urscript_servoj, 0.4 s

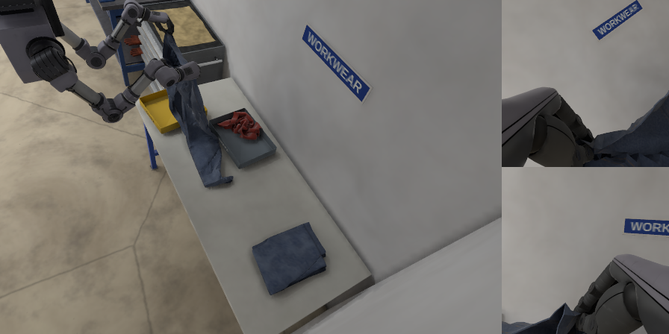R joints 22 -2 113 22 -65 17, 632 -167 1361, 45 55 -70, 88 -14 45, 0, tips 11 38 123, 20 48 125, 5 50 127, -11 47 122, -28 48 109. L joints 28 -11 111 10 -77 -18, 633 154 1360, 44 -16 -88, -83 31 -47, 0, tips 11 -41 123, 21 -49 125, 5 -51 127, -11 -47 122, -28 -48 109. Torso joints 751. Base. Camera 106 -1370 2415, 39 43 -81, 86 -48 16
servoj([0.3831, -0.0341, 1.9641, 0.3775, -1.1281, 0.3008]) # right
rq_move(255) # right
set_thumb([0.011, 0.038, 0.123]) # right
set_index([0.020, 0.048, 0.125]) # right
set_middle([0.005, 0.050, 0.127]) # right
set_ring([-0.011, 0.047, 0.122]) # right
set_little([-0.028, 0.048, 0.109]) # right
servoj([0.4908, -0.1896, 1.9303, 0.1679, -1.3425, -0.3074]) # left
rq_move(255) # left
set_thumb([0.011, -0.041, 0.123]) # left
set_index([0.021, -0.049, 0.125]) # left
set_middle([0.005, -0.051, 0.127]) # left
set_ring([-0.011, -0.047, 0.122]) # left
set_little([-0.028, -0.048, 0.109]) # left
set_torso([0.751])
set_base([0.000, 0.000, 0.0000])

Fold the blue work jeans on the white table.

servoj([0.3706, -0.0343, 1.9560, 0.3815, -1.1087, 0.2923]) # right
set_thumb([0.020, 0.073, 0.105]) # right
set_index([0.019, 0.028, 0.115]) # right
set_middle([0.005, 0.036, 0.119]) # right
set_little([-0.029, 0.048, 0.109]) # right
servoj([0.4773, -0.1899, 1.9260, 0.1686, -1.3244, -0.3140]) # left
set_thumb([0.020, -0.075, 0.105]) # left
set_index([0.019, -0.028, 0.114]) # left
set_middle([0.005, -0.039, 0.120]) # left
set_ring([-0.011, -0.048, 0.122]) # left
set_little([-0.029, -0.049, 0.110]) # left
set_torso([0.792])
